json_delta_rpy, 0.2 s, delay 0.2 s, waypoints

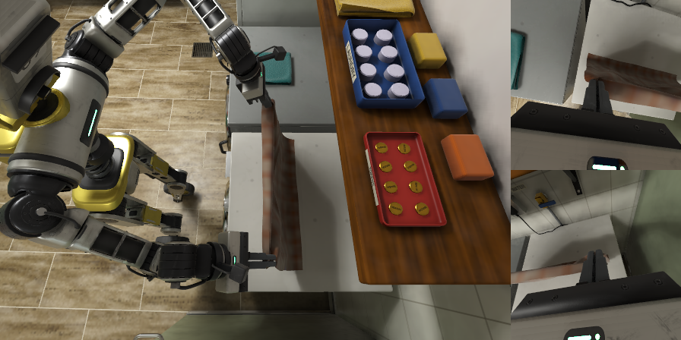R 535 -308 1137, 81 1 -59, 0 -100 -1, 2. L 540 126 1140, 41 0 -91, 0 -100 0, 2. Camera 498 -315 1701, 1 37 -93, 100 0 1

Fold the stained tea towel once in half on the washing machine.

{"right": {"position": {"x": 23.3, "y": -0.5, "z": 53.6}, "rotation": {"roll": -0.1, "pitch": -0.5, "yaw": 0.0}, "grip": 0.05}, "left": {"position": {"x": 22.8, "y": 0.8, "z": 53.5}, "rotation": {"roll": 0.1, "pitch": -3.5, "yaw": -0.2}, "grip": 0.05}}
